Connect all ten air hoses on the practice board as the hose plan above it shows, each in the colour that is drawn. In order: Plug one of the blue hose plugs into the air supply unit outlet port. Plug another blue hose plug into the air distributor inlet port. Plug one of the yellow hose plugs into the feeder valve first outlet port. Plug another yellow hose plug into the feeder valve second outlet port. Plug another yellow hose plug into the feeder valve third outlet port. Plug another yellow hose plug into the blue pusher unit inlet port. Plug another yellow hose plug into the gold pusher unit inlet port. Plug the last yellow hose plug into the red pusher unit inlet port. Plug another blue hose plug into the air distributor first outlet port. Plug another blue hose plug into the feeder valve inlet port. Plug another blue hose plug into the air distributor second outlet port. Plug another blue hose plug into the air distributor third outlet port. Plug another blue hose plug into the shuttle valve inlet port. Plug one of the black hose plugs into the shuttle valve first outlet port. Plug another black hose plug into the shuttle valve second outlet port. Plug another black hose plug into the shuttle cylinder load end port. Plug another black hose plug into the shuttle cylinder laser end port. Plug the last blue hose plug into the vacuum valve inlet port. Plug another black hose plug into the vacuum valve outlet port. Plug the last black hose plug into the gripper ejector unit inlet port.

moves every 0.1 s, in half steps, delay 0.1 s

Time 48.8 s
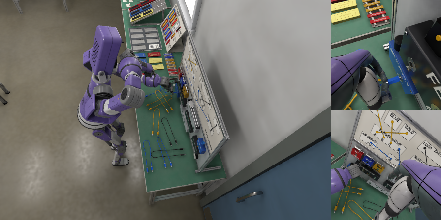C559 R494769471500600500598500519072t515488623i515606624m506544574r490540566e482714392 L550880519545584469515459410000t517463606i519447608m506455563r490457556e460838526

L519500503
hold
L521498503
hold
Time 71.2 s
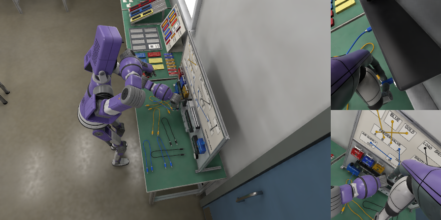C559 R494769471500600500598500519072t515488623i515606624m506544574r490540566e482714392 L558882480523592469520464409000t518465606i519444608m507455563r490457556e483819500

hold
L503500503
L503500500e506490503
L504498498
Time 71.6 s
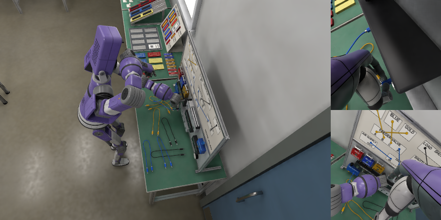C559 R494769471500600500598500519072t515488623i515606624m506544574r490540566e482714392 L559882480523592469520464409000t518465606i519444608m507455563r490457556e484817501

L504498501
hold
hold
hold
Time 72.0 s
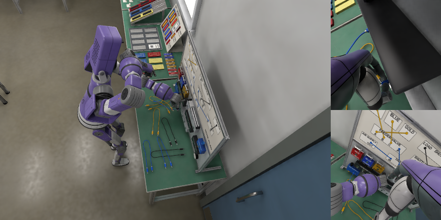C559 R494769471500600500598500519072t515488623i515606624m506544574r490540566e482714392 L559882480523592469520464409000t517465606i519444608m507455563r490457556e485816501

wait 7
L499500499
L493500499e499502513
L493500499
L496496499
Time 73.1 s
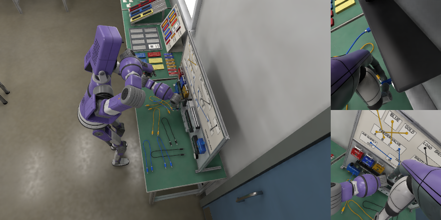C559 R494769471500600500598500519072t515488623i515606624m506544574r490540566e482714392 L558882480524592469520464409000t517465606i519444608m507455563r490457556e484816503

Le503496508
L500498500
L504498501
L506498500
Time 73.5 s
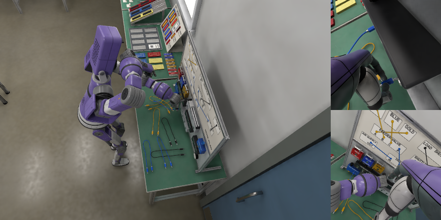C559 R494769471500600500598500519072t515488623i515606624m506544574r490540566e482714392 L558881480524592469520464409000t517465606i519444608m507455563r490457556e485816504

L506500500e508488500
L506500500
hold
L503498500e504490501
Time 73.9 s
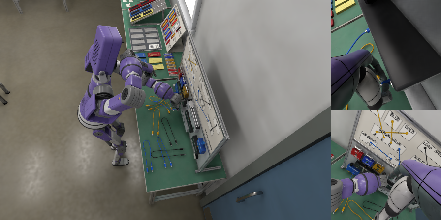C559 R494769471500600500598500519072t515488623i515606624m506544574r490540566e482714392 L559881480523592469520464409000t517465606i519444608m507455563r490457556e486814503

L504498501
hold
Li502511493
L504500501
